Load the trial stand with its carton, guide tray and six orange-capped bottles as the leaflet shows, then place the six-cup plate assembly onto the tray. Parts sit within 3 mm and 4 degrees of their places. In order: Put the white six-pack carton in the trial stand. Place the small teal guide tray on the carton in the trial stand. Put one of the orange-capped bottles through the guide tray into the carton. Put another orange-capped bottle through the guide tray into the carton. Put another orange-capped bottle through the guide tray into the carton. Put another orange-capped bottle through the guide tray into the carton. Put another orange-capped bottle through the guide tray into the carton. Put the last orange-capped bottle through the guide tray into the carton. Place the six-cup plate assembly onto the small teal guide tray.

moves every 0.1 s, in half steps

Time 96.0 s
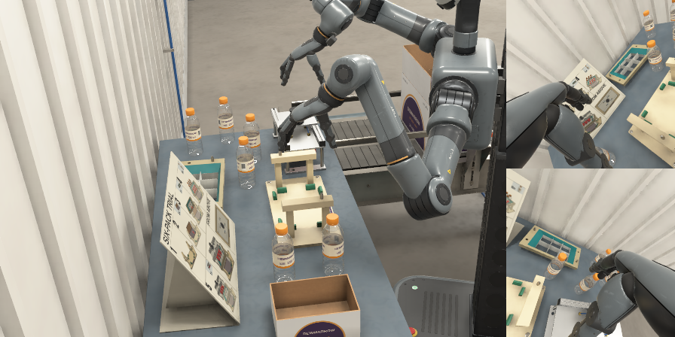C530 R520688701500600500403500526096t517487622i529606624m506607625r482607621e579657775 L517686597500600499597500474096t517513622i529394623m506393625r482393621e584712567

hold
R500496500 L500496500
R500486500e500486500 L500486500e500486500
R500472500e500470500 L500472500e500472500
R503460500e500460500 L501458502e500460500
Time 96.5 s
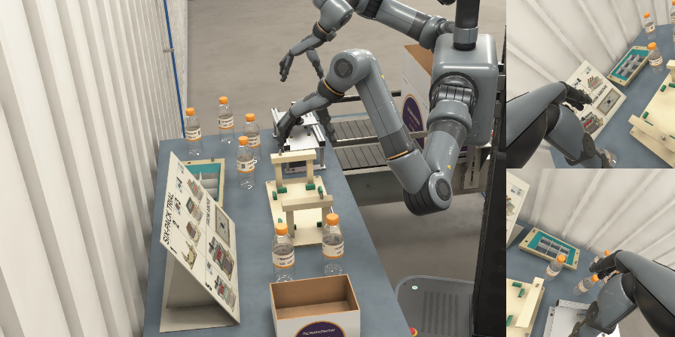C530 R519683701500600500403500526096t517487622i529606624m506607625r482607621e579653775 L516681597500600500597500474096t517513622i529394623m506393625r482393621e583709567

R503450500e500456500 L501450502e497452500
R500448500e502454499 L501448502e497450500
R500454500e502456499 L500454500e499456498
R500460500e500460500 L500460500e500460500
R500462500e500460500 L500462500e501462502
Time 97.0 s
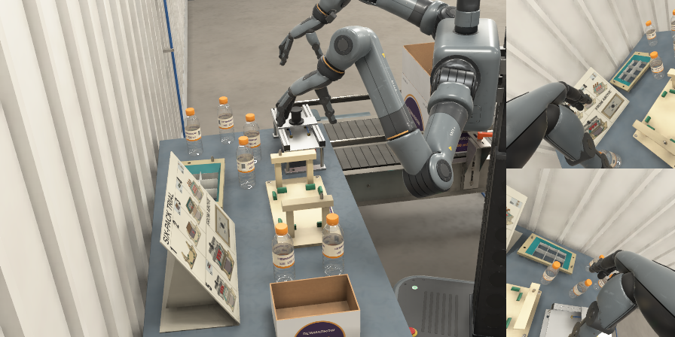C530 R520670701500600500403500526096t517487622i529606624m506607625r482607621e579641775 L517668597500600500597500474096t517513622i529394623m506393625r482393621e583696567

R500458500e500458500 L500458500e500460500
R500460500e500460500 L500460500e500460500
R500460500e500462500 L502460499e502462499
R500464500e500464500 L500464500e502464499
R500464500e500464500 L500464500e500464500
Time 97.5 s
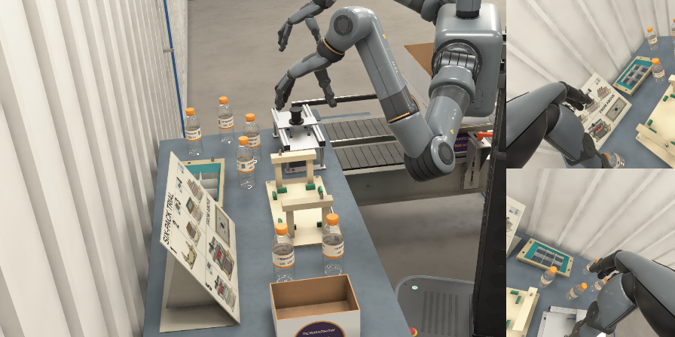C530 R520660701500600500403500526096t517487622i529606624m506607625r482607621e579630775 L517657597500600500597500474096t517513622i529394623m506393625r482393621e583685567

R501466502e500464503 L500466500e501466502
R501474502e500466503 L501474502e507472502
R500486500 L501486502
R500496500
hold
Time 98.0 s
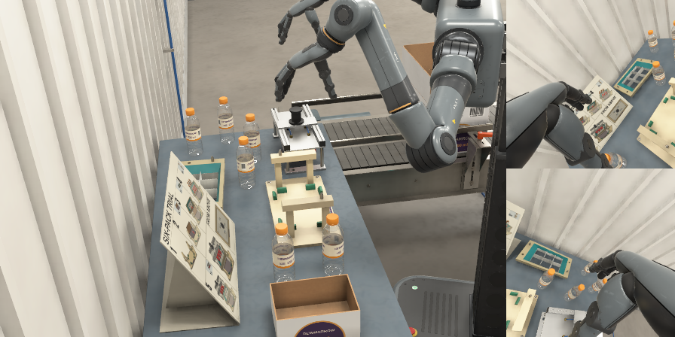C530 R520655701500600500403500526096t517487622i529606623m506607625r482607621e579624775 L517653597500600500597500474096t517513622i529394623m506393625r482393621e584679567

hold
hold
hold
B502500505
B507500516
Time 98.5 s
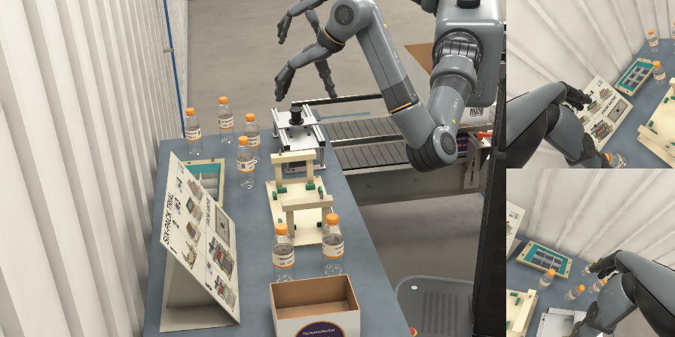C530 R519655700500600500403500525096t517487622i529606624m506607625r482607621e578624775 L517653596500600499597500475096t517513622i529394623m506393625r482393621e584679567

B513500532
R495502496 L495502496 B518501547
L495504494 B522501558
B526502565
B528502569
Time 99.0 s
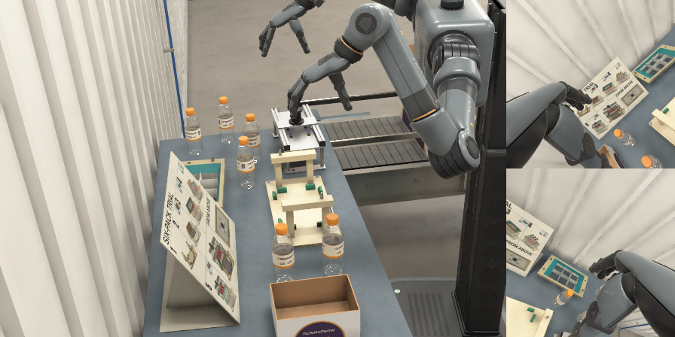C530 R505655676500600500400500505096t517487622i529606623m506607625r482607621e552624763 L525653574500600500600500495096t517513622i529394623m506393625r482393621e594679560

R500498497 L503498500 B529502572
B528502570
B527502566
R503500500 L502500499 B524502558
B520501547
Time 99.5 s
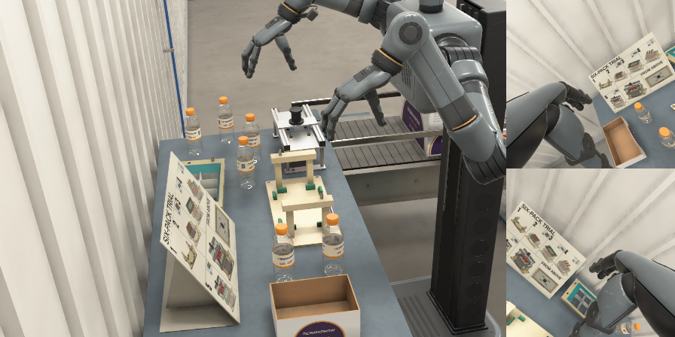C530 R496655643501600500402501480096t517487622i529606623m506607625r482607621e518624738 L540653549501600500598500520096t517513622i529394623m506393625r482393621e612679554

L501498502 B515501535
R502498506 B509500521
L500496507 B503500508
R502498506
hold
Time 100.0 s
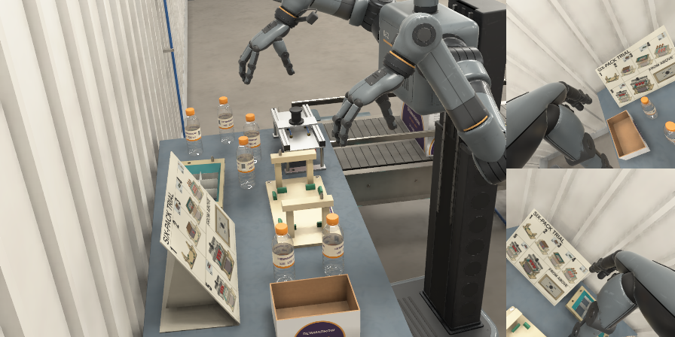C530 R495655637500600500403500475096t517487622i529606623m506607625r482607621e510624730 L544653545500600500597500525096t517513622i529394623m506393625r482393621e616679552

hold
hold
hold
hold
Lr501511502
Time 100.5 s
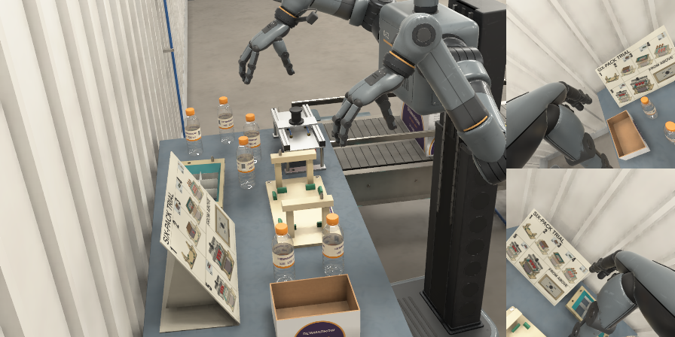C530 R495655637500600500403500475096t517487622i529606623m506607625r482607621e510624731 L544653545500600500597500525096t517513622i529394623m506393625r482393621e616679552

Lr504542495
Lr505563468
Lr503550450
Lr501522458
hold
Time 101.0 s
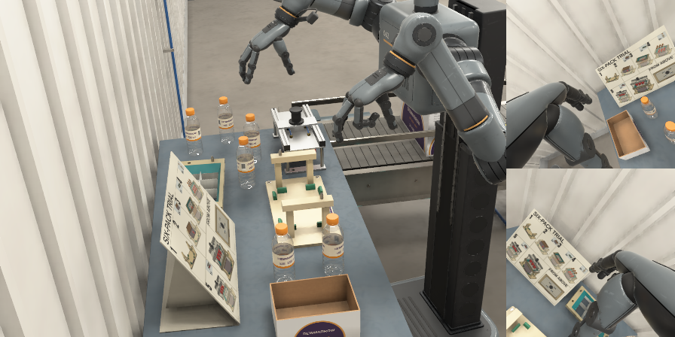C530 R495655637500600500403500475096t517487622i529606623m506607625r482607621e510624731 L544653545500600500597500525096t517513622i529394623m506393625r487461573e616679552

Lr500501493
Lm500501500r500499495
R498500517 L496512495500494500500t500494502i499506501m500506500e514502502
R493500546 L489532489500486500500t500489502i499511501m500512500e534500504
R489502574 L482552483500476500500t500488501i499511500m500512500e556494507
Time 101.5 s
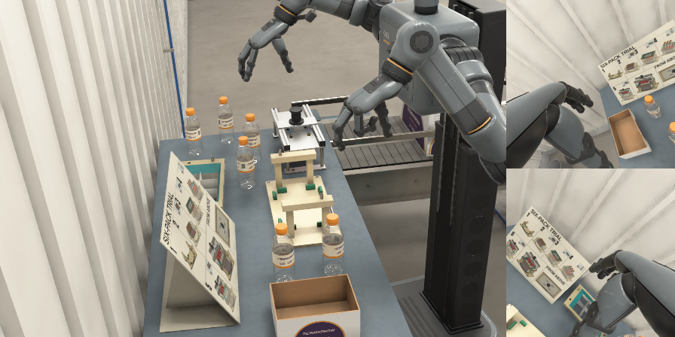C530 R494655643500600500403500475096t517487622i529606623m506607625r482607621e510624735 L542658543501600500595499533085t517505624i528403625m506402625r487460567e620679553

R487502598 L478566481500468500500t500488500i499512500m500512500e570484509
R486502609 L476574478500464500500t500490500i499512500m500512500e560484509
R484502611 L475578477498462501500t500489500i499513500m500512500e537498509
R483502606 L475580474498462501500t500487500i499512500m500512500e519506508
R482502605 L474580472500462500500t500489500i499510500m500511500e508506504
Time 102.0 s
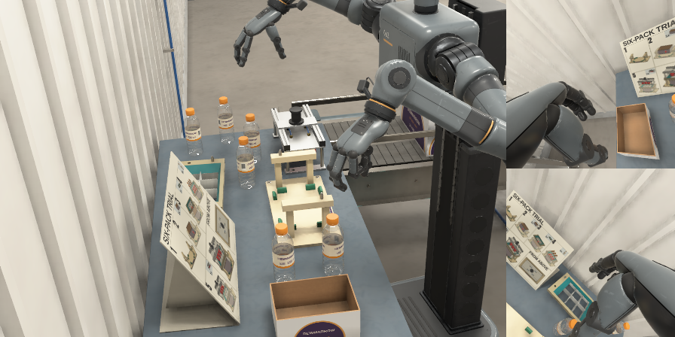C530 R490656673500600500403500475096t517487622i529606623m506607625r482607621e520628763 L535678536501600500578499563048t517487624i526422625m506421625r487460567e632677555

R483502606 L474580470501462502500t500491500i500505500m500505500e501504502
R483502606 L475578471500462503500t500498500i500503500m500504500
R485512602500500500500 L476578473498462501500t500497500e483516501
R488530595 L475578474498464501500i500502500e473520501
R490542569 L474578472498464501500t500492499i500505500m500504499r500500497
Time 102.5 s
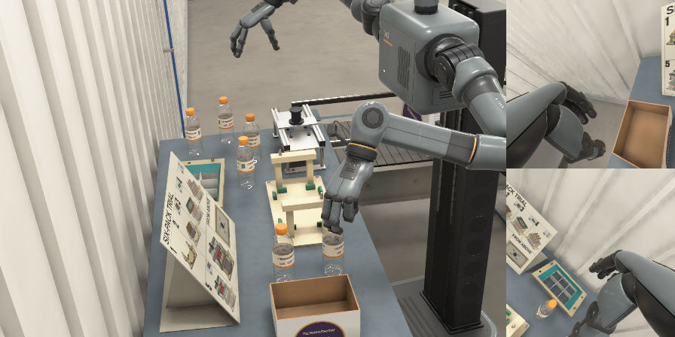C530 R486661700500600500403499475096t517487622i529606623m506607625r482607621e543628786 L529700529500600500551500586036t517480624i526428625m506427625r487460567e629679555

R494548535 L474580472500462500500t500499500i500499500m500501500r500500499
R496538511 L472582471500462500500i500498500m500499500r500500501
L472580471498464501500i500498500
L474578472498464501500r500500501
L475576474500462500500
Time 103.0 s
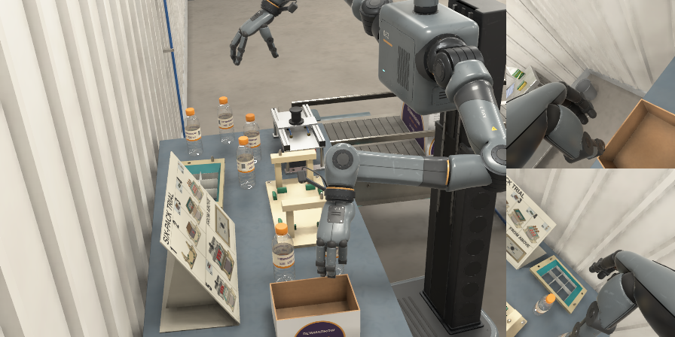C530 R485667702500600500403500474096t517487622i529606623m506607625r482607621e549627789 L521722521500600500518500598036t517479624i526427625m506427624r487460567e618686556

R501500502 L473576475500462500500
R501500502 L472576476498464501500
L477566480498470501500
L483550485500478500500
L491530489500486500500
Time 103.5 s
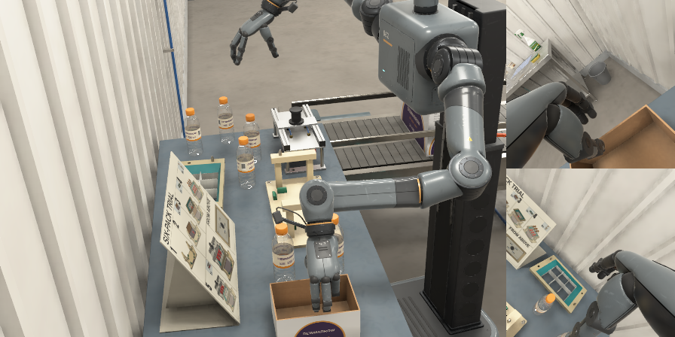C530 R485667703500600500403500475096t517487622i529606623m506607625r482607621e549627789 L515739515501600501490500600036t517479624i526427625m506427624r487460567e603694560

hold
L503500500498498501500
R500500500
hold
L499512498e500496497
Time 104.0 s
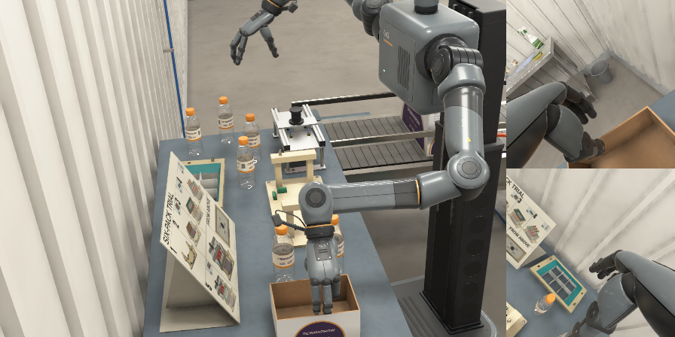C530 R485667703500600500403500475096t517487622i529606623m506607625r482607621e549627789 L515740515500600500488500599036t517479624i526427625m506427624r487460567e602694561

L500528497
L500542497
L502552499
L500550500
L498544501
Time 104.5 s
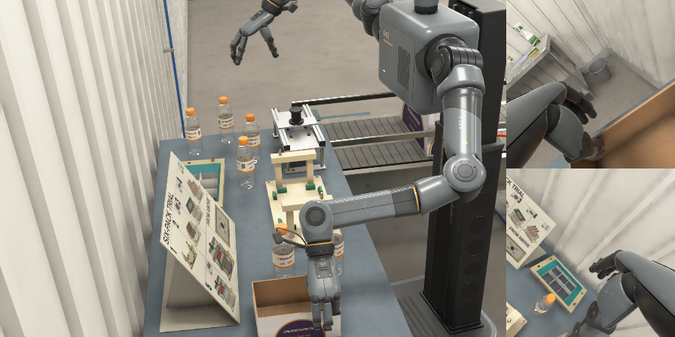C530 R485667703500600500403500475096t517487622i529606623m506607625r482607621e549627789 L516752514500600500489500599036t517479624i526427625m506427624r487460567e601697563

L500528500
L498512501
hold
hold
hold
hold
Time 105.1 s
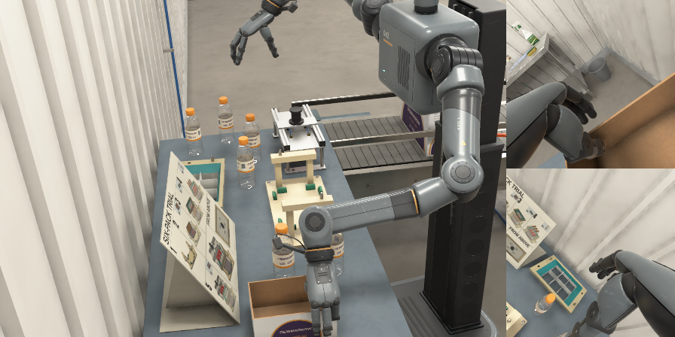C530 R485667703500600500403500475096t517487622i529606623m506607625r482607621e549627789 L515755515500600500489500599036t517479624i526427625m506427624r487460567e600698564

L502482499499500498500
L503462500
L501446502
L503442500e506482485
L500450500e505482486
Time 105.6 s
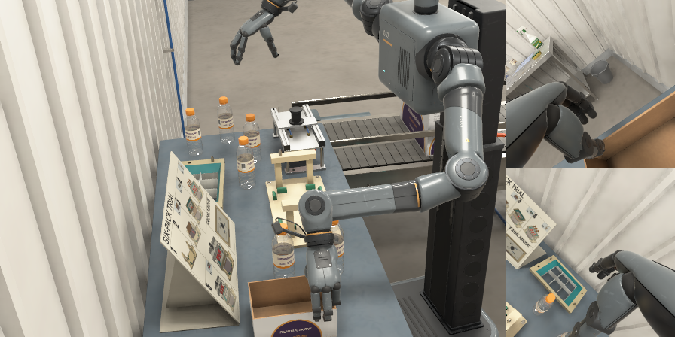C530 R485667703500600500403500475096t517487622i529606623m506607625r482607621e549627789 L516743515501600499488501599036t517479624i526427625m506427624r487460567e602695561

L502464499
L500482500499500498500
L500494500
hold
hold
L472502504501498502500
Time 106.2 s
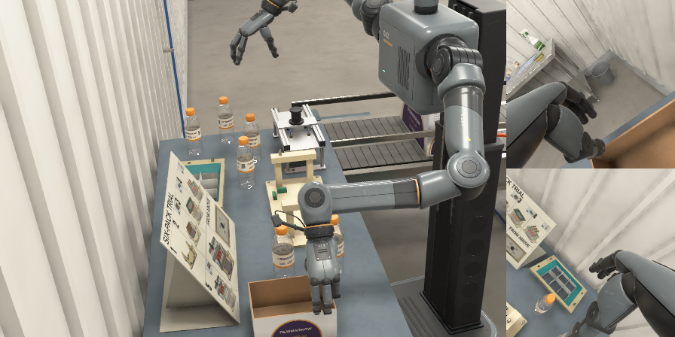C530 R485667703500600500403500475096t517487622i529606623m506607625r482607621e549627789 L516739515501600498489502599036t517479624i526427625m506427624r487460567e602693560

L445502507
L435500510
L445500510
L469500506
hold
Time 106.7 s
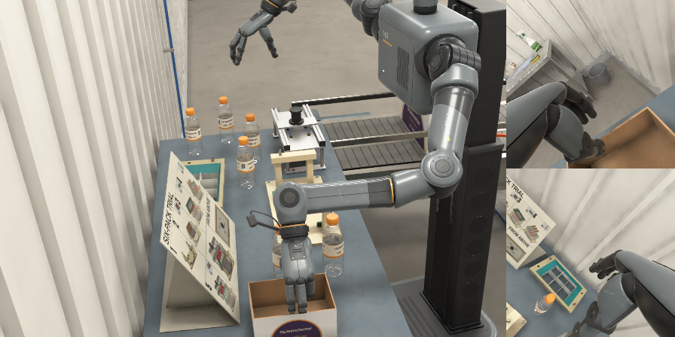C530 R485667703500600500403500475096t517487622i529606623m506607625r482607621e549627789 L502740517501600499488501599036t517479624i526427625m506427624r487460567e588694563

hold
hold
L502518499501500502500
L502536499
L502548499
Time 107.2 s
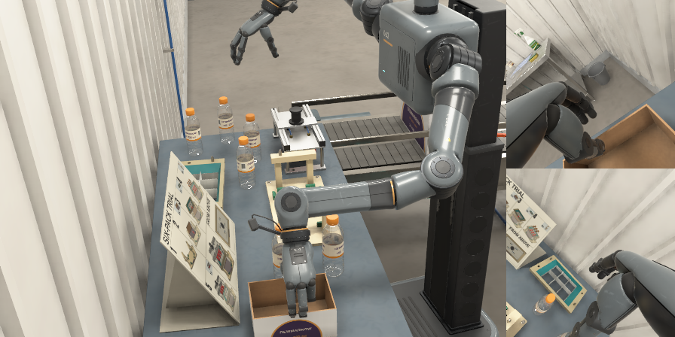C530 R485667703500600500403500475096t517487622i529606623m506607625r482607621e549627789 L503744517500600500488500599036t517479624i526427625m506427624r487460567e588695564

L500552500
L498548501
L498538501
L498520501
hold
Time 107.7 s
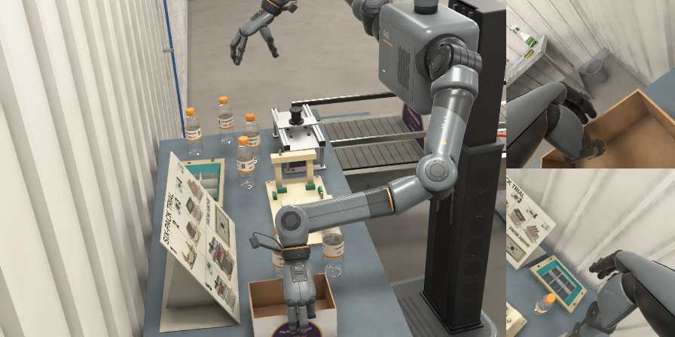C530 R485667703500600500403500475096t517487622i529606623m506607625r482607621e549627789 L502755517500600500488500599036t517479624i526427625m506427624r487460567e587697567

hold
L502500499t500496500i500503500m500503500
Lt500494500i500505500m500505500
Lt500494500i500505500
Lt500495500i500505500m500505500
Lt500496500i500505500m500505500
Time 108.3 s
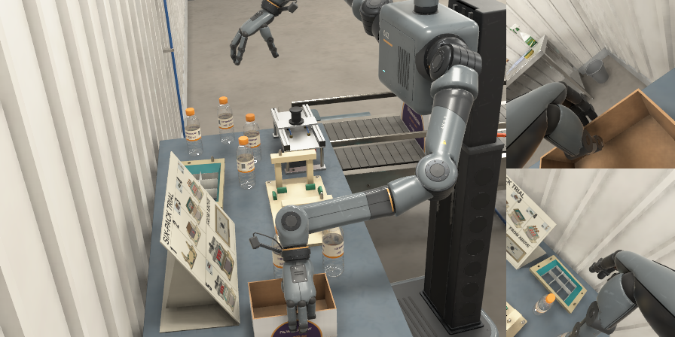C530 R485667703500600500403500475096t517487622i529606623m506607625r482607621e549627789 L502755516500600499488501599024t517473624i525433625m506432624r487460567e587697567

Lt500495500i500505500m500505500
Lt500495500i500505500m500505500
L503500500t500495500i500505500m500505500
Lt500495500i499505500m500505500
Lt500495500i499505500m500505500
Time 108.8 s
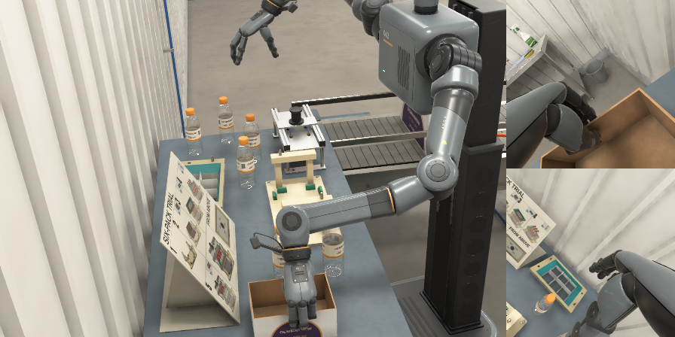C530 R485667703500600500403500475096t517487622i529606623m506607625r482607621e549627789 L503755516500600499488501599009t517466624i525441625m506440625r487460567e587698567

Lt500495500i499506500m500505500
Lt500494500i499506500m500505500
Lt500495500m500505500
Lt500493497i500504498m500503498r500500499
Lt502482492i499509495m500507495r500500497
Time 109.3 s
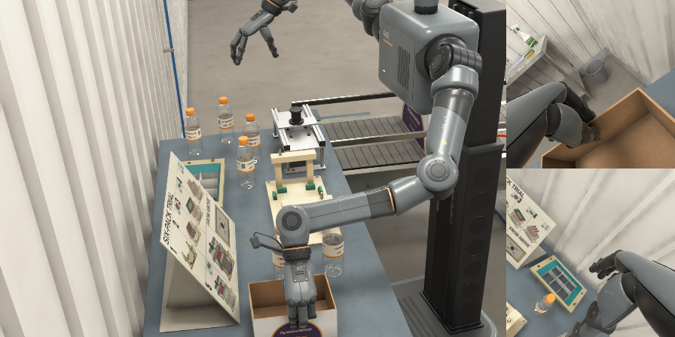C530 R485667703500600500403500475096t517487622i529606623m506607625r482607621e549627789 L503755516500600499488501599000t517462625i524446625m506445625r487460567e587698567

L498500501t504471486i499514493m500512493
Lt504470485i499516493m500513493r500500497
Lr500500497
L500500500r500500497
L500486500r500500497e501490492
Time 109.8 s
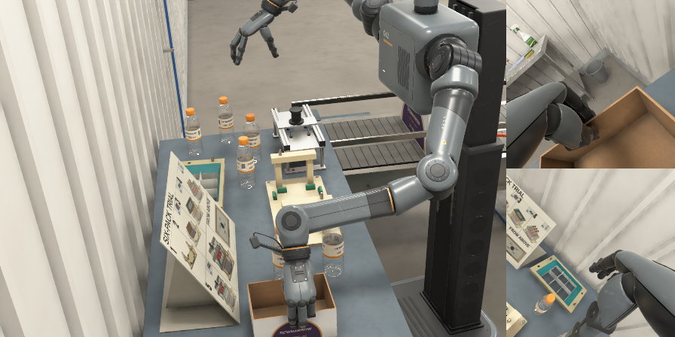C530 R485667703500600500403500475096t517487622i529606623m506607625r482607621e549627789 L503755517500600499488501599000t516459623i524446625m506446624r487460562e587698567

L500458500r500500497
L502430499
L503408498t505472486r500499498
L500396500
L498392501
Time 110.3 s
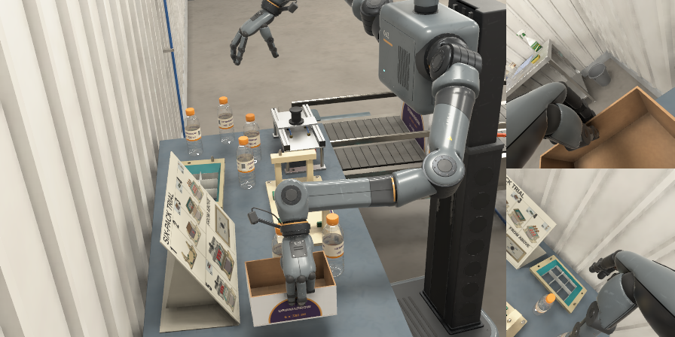C530 R485667703500600500403500475096t517487622i529606623m506607625r482607621e549627789 L503735516500600499488501599000t517459623i524446625m506446624r487459558e589692562

L498394507r500499499e493468480
L495394514e487466483
L490400523502502499500e481470489
L482410539502508499500
L477430553500516500500
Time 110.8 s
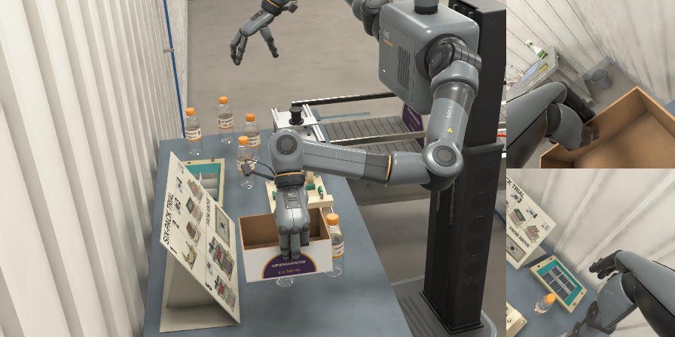C530 R485667703500600500403500475096t517487622i529606623m506607625r482607621e549627789 L500708522500600500490500600000t517459623i524446625m506446624r487458557e585685559

L476452561500526500500
L471472570500534500500
L468488583500536500500
L465498592500536500500e489506509
L466500600500536500500e487506510
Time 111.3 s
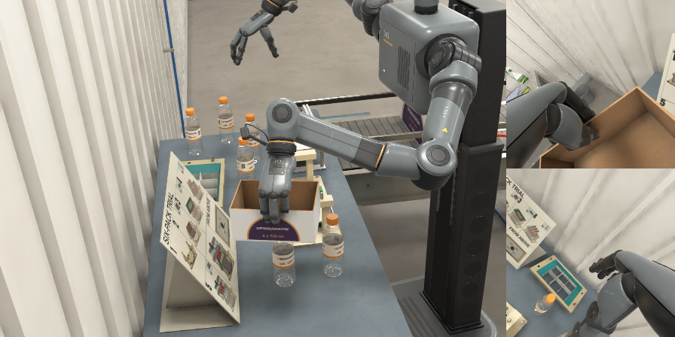C530 R485667703500600500403500475096t517487622i529606623m506607625r482607621e549627789 L492701543499600499520501598000t517459623i524446625m506446624r487458557e582685560

R500500500 L471500600503536500500e486510511
R501500502 L474502601503536500500
L480502601501536502500
L482502602500536500500
R502500499 L488504603500536500500
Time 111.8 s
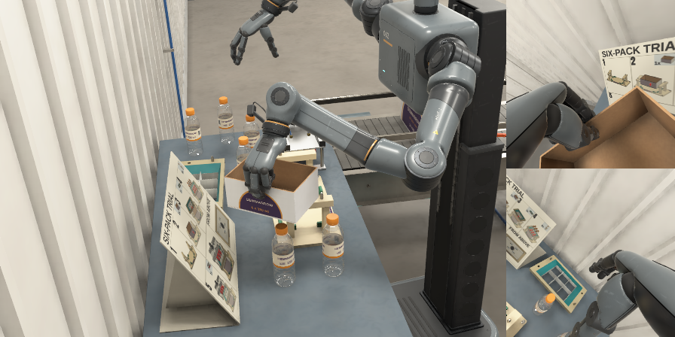C530 R485667703500600500403500475096t517487622i529606623m506607625r482607621e549627789 L485701571499600499552501585000t517459623i524446625m506446624r487458557e578689564

L491502603501538502500e487506513
L495502602503538500500e487506513
L501502603502536499500e484508515
R500500500 L505502605500536500500e483510518
L509502604501536502500e485510517
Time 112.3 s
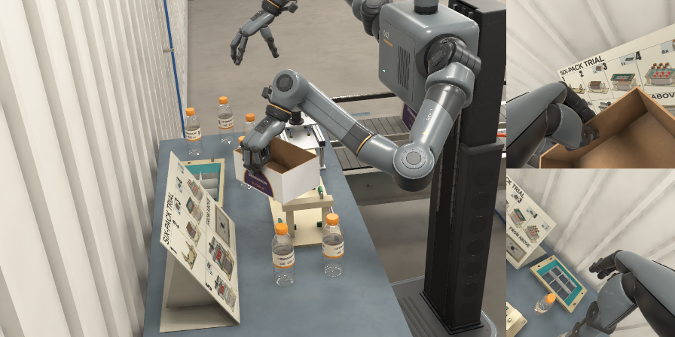C530 R485667703500600500403500475096t517487622i529606623m506607625r482607621e549627789 L484702600499600499579501562000t517459623i524446625m506446624r487458557e574691568

L514502603503536500500e485510517
L518502602502536499500e481510522
L521502603500536500500e483508521
L523504599501536502500e485508519
L524510587503536500500e491508515
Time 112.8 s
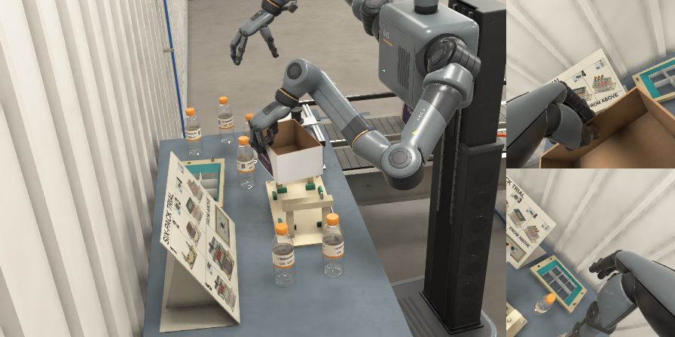C530 R485667703500600500403500475096t517487622i529606623m506607625r482607621e549627788 L489703628498600500595502531000t517459623i524446625m506446624r487458557e569693574

L521520573502536499500t506472486i499517492r500499499
L518536559500530500500
L517560555501520502500
L514578547503510500500
L510592535
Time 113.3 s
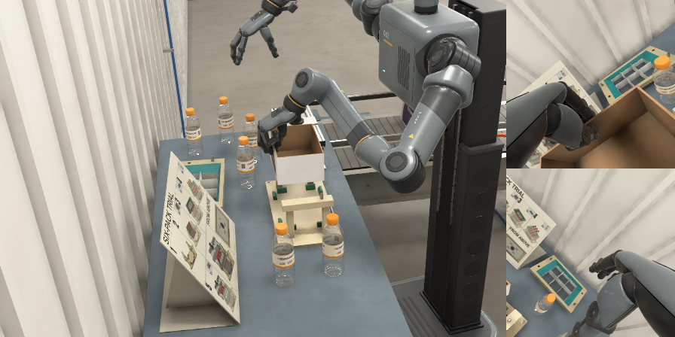C530 R485667703500600500403500475096t517487622i529606623m506607625r482607621e549627789 L494716645498600501600502508000t517459623i524446625m506446624r486457556e571698577

L507600522
L504604512e526522505
L502590503
L500568497
L502542499
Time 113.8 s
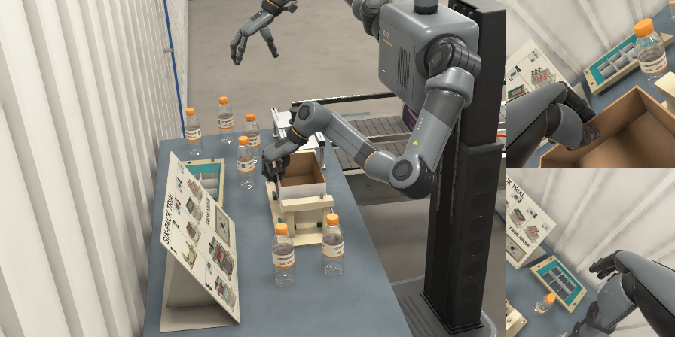C530 R485667703500600500403500475096t517487622i529606623m506607625r482607621e549627789 L495741648498600501600501508000t517459623i524446625m506446624r486457556e577704579

L500518500
L500504500
hold
hold
L502508499500500497500
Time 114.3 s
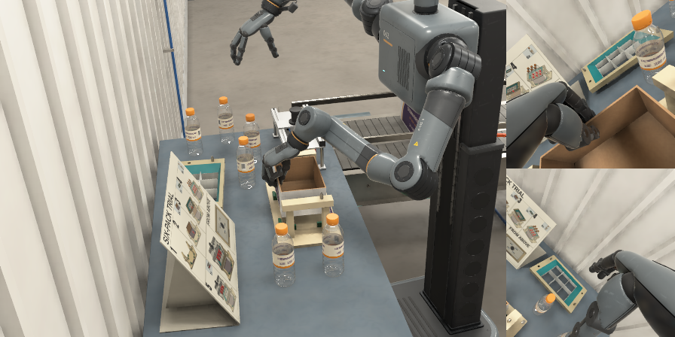C530 R485667703500600500403500475096t517487622i529606623m506607625r482607621e549627789 L495743648498600501600502508000t517459623i524446625m506446624r486457556e578705579

L504516499
L504520499500500497500
L504520499
L502516499499500498500
L502514499
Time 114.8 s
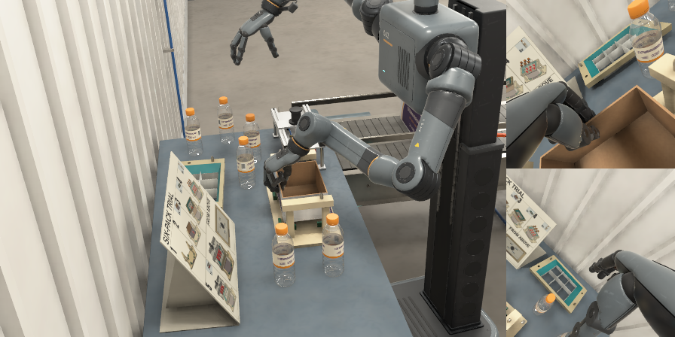C530 R485667703500600500403500475096t517487622i529606623m506607625r482607621e549627789 L496748648500600501600499508000t517459623i524446625m506446624r486457556e579706580

L500514500
L500516500
L502516499
L502516499
L500510500
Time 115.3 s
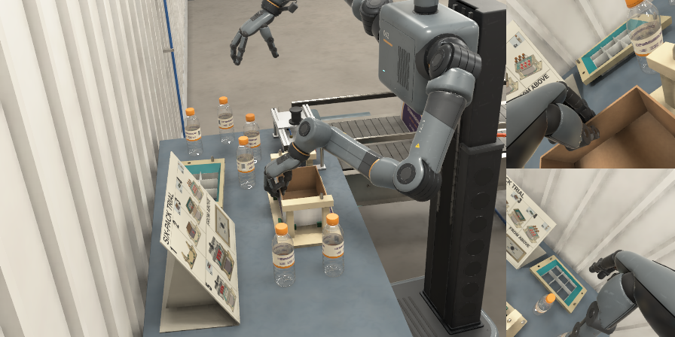C530 R485667703500600500403500475096t517487622i529606623m506607625r482607621e549627789 L496753648501600501600499508000t517459623i524446625m506446624r486457556e580707581

hold
hold
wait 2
Lt503485494i499509496m500506497
Lt499500500i500501500m500501500
Lt500501500i500499500m500499500
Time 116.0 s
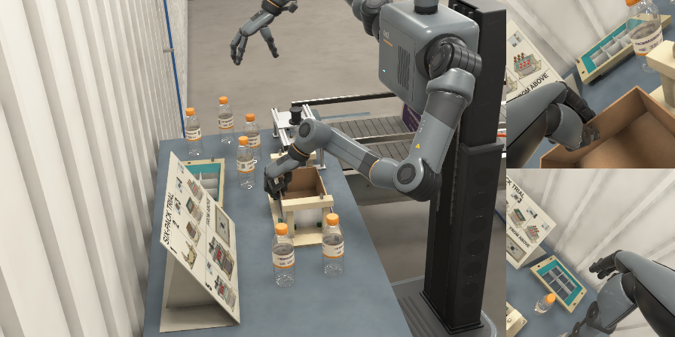C530 R485667703500600500403500475096t517487622i529606623m506607625r482607621e549627789 L496753648500600501600499508000t517462624i524445625m506446624r486457556e580707581

Lt500501500i500498500m500498500
L500502500t500501500i500498500m500498500
Lt500502500i500497500m500497500
Lt500509500i501492500m500492500r500502504
Lt500511500i501489500m500489500r500503506
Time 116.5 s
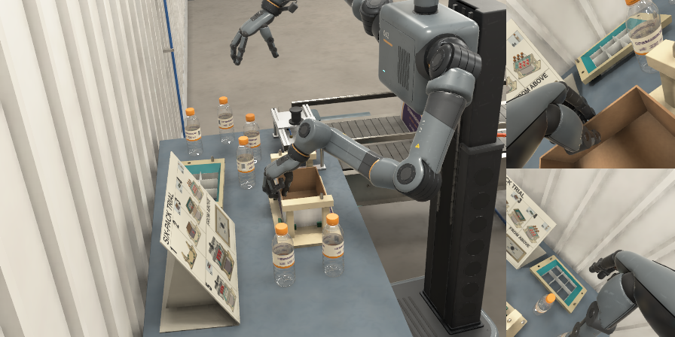C530 R485667703500600500403500475096t517487622i529606623m506607625r482607621e549627789 L496753648501600501600499508012t517468624i525439625m506439624r487458559e580707581

Lr500502507
Lt500505500r500501506
Lr500500504
hold
Lr500500501
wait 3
Rr501492501
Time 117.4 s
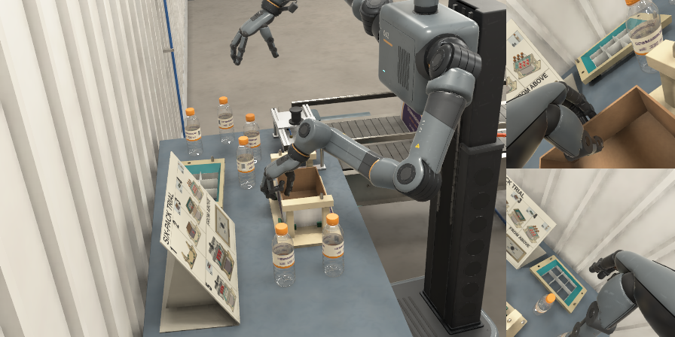C530 R485667703500600500403500475096t517487622i529606623m506607625r482606621e549627789 L496753648501600501600499508026t517474624i525432625m506432624r487460566e580707581

Rr503463497
Rr505438472
Rr504448451
Rr501475456
Rr500495477
